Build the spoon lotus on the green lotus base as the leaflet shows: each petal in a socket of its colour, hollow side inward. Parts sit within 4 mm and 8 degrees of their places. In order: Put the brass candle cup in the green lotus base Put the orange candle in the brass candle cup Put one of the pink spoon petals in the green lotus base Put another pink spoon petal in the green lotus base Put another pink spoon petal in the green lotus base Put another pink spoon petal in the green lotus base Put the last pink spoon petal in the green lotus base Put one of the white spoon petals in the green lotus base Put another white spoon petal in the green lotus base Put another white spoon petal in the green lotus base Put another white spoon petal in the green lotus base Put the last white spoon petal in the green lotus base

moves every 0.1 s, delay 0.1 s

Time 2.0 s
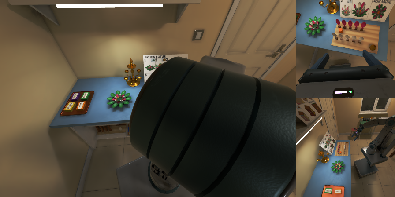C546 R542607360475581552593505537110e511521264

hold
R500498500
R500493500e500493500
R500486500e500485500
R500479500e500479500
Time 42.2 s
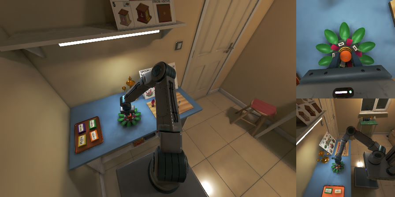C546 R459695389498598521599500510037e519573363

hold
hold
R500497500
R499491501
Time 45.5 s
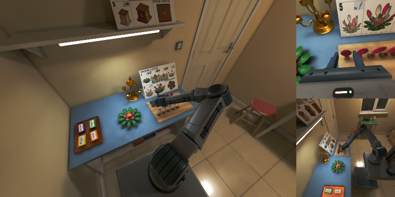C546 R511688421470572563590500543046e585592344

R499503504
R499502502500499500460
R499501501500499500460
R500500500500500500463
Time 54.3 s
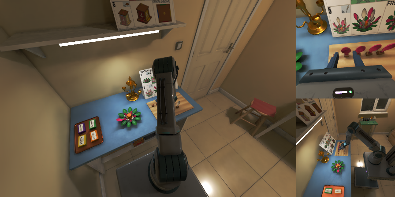C546 R525684423469571563590500543045e519563357

hold
hold
R499504504
R498509508
R496513511
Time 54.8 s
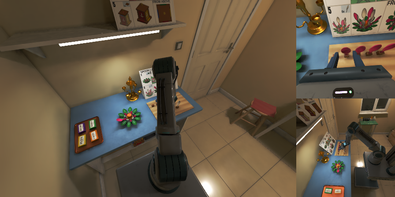C546 R525685424469571563590500543045e519564357

R495513512
R495510510
R496506507
R498504503
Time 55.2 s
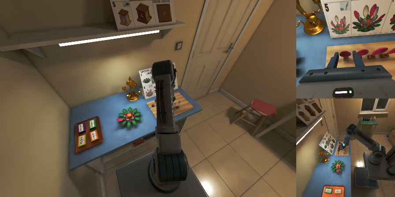C546 R523690429469571563590500543045e518569360

hold
hold
R500500500500500500460
R500500500500500500460
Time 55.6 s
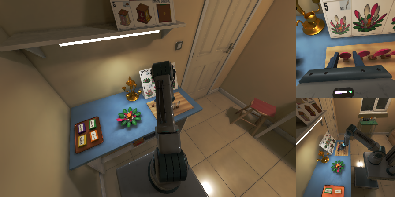C546 R522691429469571563590500543045e517570361

R500500500500500500464
hold
R500498500
R499491500
R497483500
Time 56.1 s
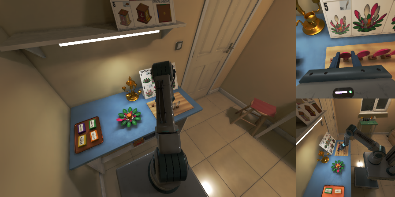C546 R522691429469571563590500543034e517570361

R490478498499499500500
R479479496498498499500
R465485491495496497500
R453492487491494495500
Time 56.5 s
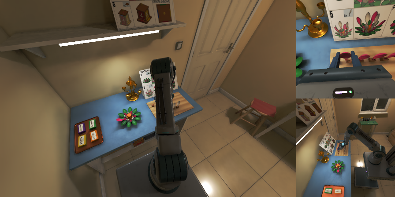C546 R518683429469572562590500545034e515563357

R447498483488491494500
R447501483486489493500
R449503484486489491500
R449503486487489490500
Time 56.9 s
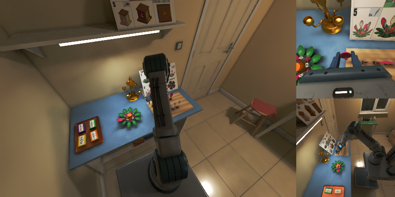C546 R498681422469583546584501555034e508557351

R448505485488489490500
R449506484487489489500
R449505483488489488500
R450504483488489488500
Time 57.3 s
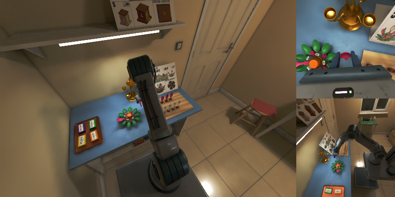C546 R477683416476593526574500567034e489559347

R452503484489490488500
R453504486489490487500
R453504485490490488500
R453505484492490489500
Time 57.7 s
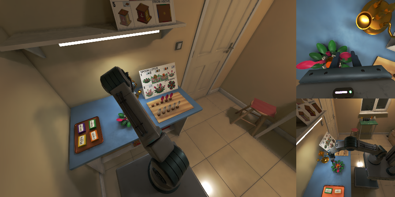C546 R456684410490599508563500578034e465569339

R457506485495493492500
R462507487497496495500
R476508490
R490508492
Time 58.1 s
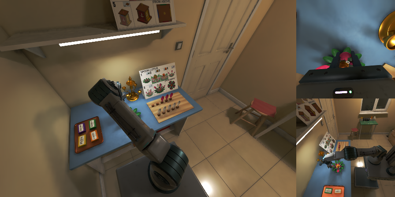C546 R439687404503600499554500584034e453579333

R499506495
R502504497
hold
R502500499
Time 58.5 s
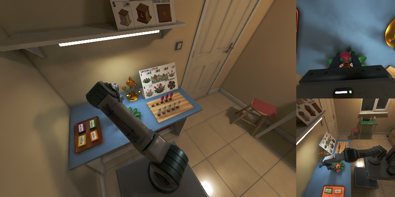C546 R436690401503600498554500584034e451580332

hold
R501500500
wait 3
R501501499
R502502499
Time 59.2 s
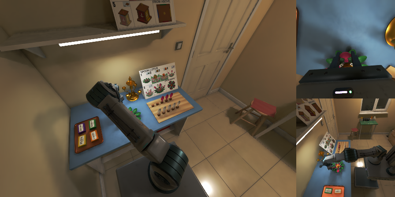C546 R437690401503600498554500584034e451580332

R503503498
R503503498
R503503498
R503503498
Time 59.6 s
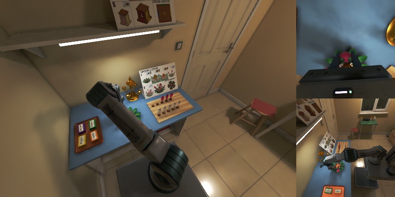C546 R438691400503600499554500584034e451580332

R503503498
R503504498
R504504498
R504504498
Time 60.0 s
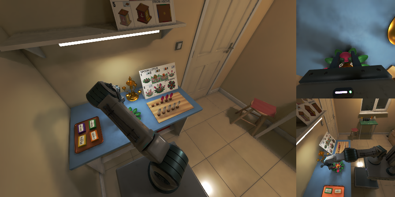C546 R439692400503600498554500584034e451580332

R503503498
R502503498
hold
hold
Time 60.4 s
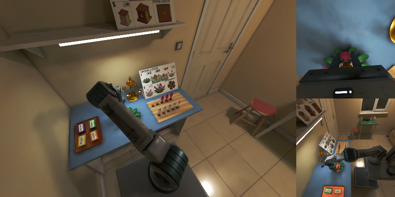C546 R440694399503600498554500584034e452580332

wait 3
R500501499
hold
hold
R500501500499500500515
R500501500499500500511
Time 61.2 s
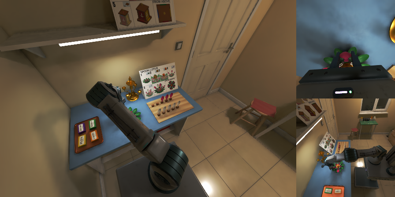C546 R440694399503600499554500584034e451580332

hold
hold
R501495500
R501487500
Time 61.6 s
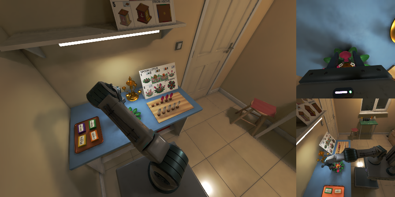C546 R440694399503600498554500584045e451580333

R506478502501500501500
R516473504501501501500
R532475507503503504500
R545482510505506507500
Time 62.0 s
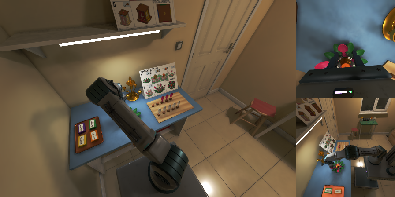C546 R444685400502600499555500584045e454574331

R553489513507509510500
R555493516509510512500
R555495516510511512500
R555496515511511512500
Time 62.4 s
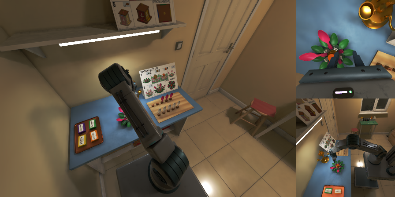C546 R466681405487599511565500576045e469561336

R554498514511511512500
R555499514512511512500
R556500515513511511500e579490518
R559499517513511510500e569498513
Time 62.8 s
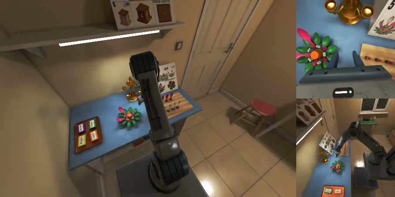C546 R488680411474592530576500565045e496553345

R559499519513511510500e549504511
R558498520514511510500e533509510
R558498519514511508500e526511510
R559498516513510507500
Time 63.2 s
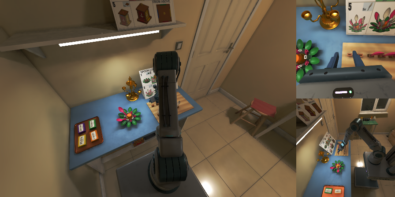C546 R512679419469580551585501552045e518554350

R557501514510507505500
R552505514507504503500
R538509514
R520511513501501501500
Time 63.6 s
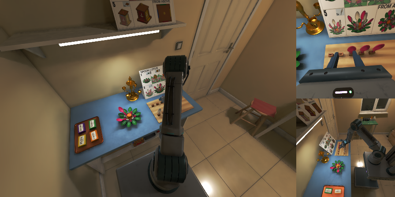C546 R534680425469571563590500544045e529559354

R507509510
R500506506
R499503503
R498502501
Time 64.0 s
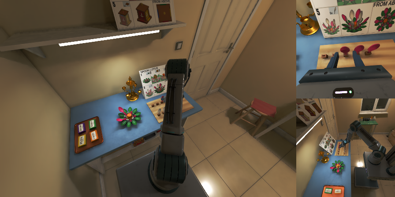C546 R537684429469571563590501544045e533564357

hold
hold
hold
R497503503
R495507507
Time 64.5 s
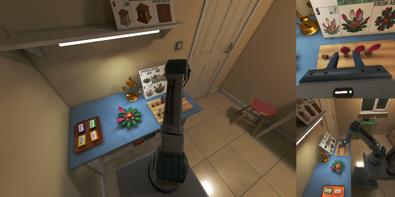C546 R537684429469571563590501544045e533565357

R493511511
R494513512
R495510510
R497507507
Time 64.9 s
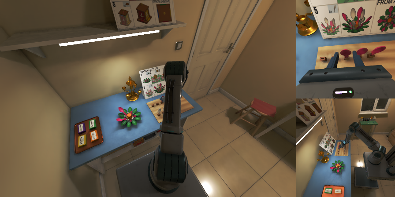C546 R535688433469571563590501544045e531569360

R498503505
R499503503500500500460
R499502501500500500460
R500501500500500500467
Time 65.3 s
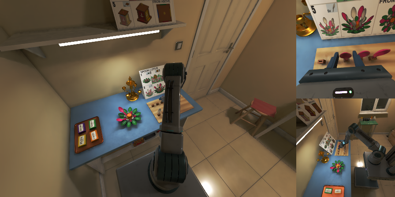C546 R534690435469571563590501544033e531572361

hold
R500499500
R500492500
R499482499500501499500
R495472493499505499500
